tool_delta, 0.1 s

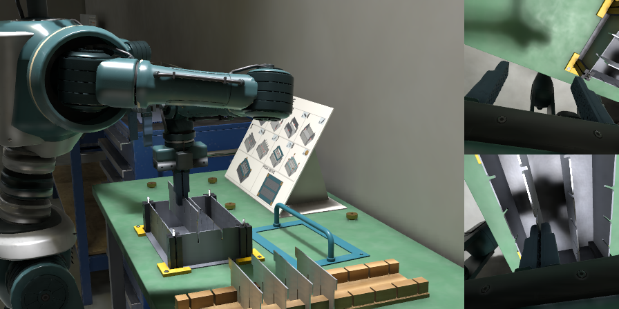R -120 420 1374, 0 100 0, 95 0 33, 2. L -236 328 1599, 0 100 0, 49 0 -87, 84. Base. Camera 529, -1 23 97, 100 3 0

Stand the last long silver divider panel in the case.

R500500520500500500498 L500500500 B500500500
